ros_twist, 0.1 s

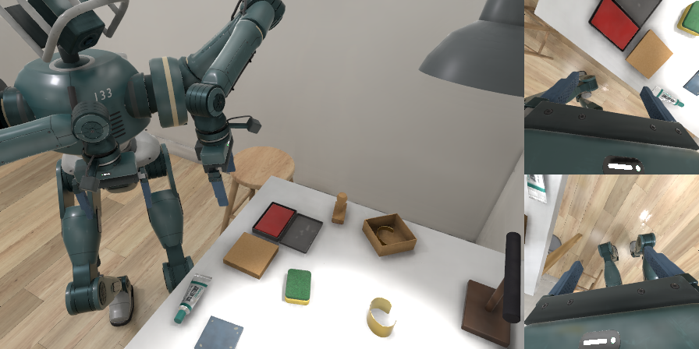R 346 64 130, 0 0 -100, 0 -100 0, 110. L 340 300 136, 5 14 -99, 94 -35 0, 110. Camera 992 192 679, -75 22 -62, 28 96 0

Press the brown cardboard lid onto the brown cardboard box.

right_twist: {linear: {x: 0.000, y: 0.000, z: 0.000}, angular: {x: 0.00, y: 0.00, z: 0.00}}
right_gripper: {position: 0.110}
left_twist: {linear: {x: 0.077, y: 0.013, z: -0.028}, angular: {x: 0.04, y: 0.05, z: 0.75}}
left_gripper: {position: 0.110}
